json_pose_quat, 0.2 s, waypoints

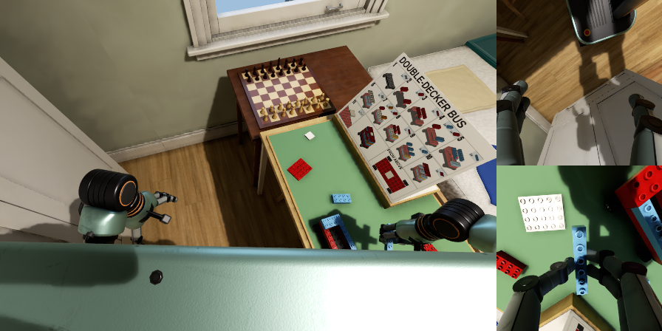R 239 -430 109, -1 2 -100, 30 95 1, 9, tips 0 -12 145, 12 15 146, -12 14 146. L 258 256 196, 0 0 -100, -93 36 0, 126, tips 0 75 145, 12 -74 147, -12 -74 147. Base. Camera 115 0 817, 46 1 -89, 2 -100 0
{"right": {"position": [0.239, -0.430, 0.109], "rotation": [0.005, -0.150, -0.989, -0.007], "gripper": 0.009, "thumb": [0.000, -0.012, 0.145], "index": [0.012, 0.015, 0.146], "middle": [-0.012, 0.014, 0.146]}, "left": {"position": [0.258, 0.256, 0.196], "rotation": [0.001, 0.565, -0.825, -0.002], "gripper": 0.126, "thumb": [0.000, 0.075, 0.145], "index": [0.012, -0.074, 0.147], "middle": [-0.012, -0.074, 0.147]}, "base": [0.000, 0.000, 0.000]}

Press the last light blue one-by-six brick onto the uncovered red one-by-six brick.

{"right": {"position": [0.231, -0.385, 0.118], "rotation": [0.007, -0.059, -0.998, -0.011], "gripper": 0.000, "thumb": [0.000, 0.016, 0.129], "index": [0.012, -0.009, 0.135], "middle": [-0.012, -0.009, 0.135]}, "left": {"position": [0.258, 0.256, 0.197]}}
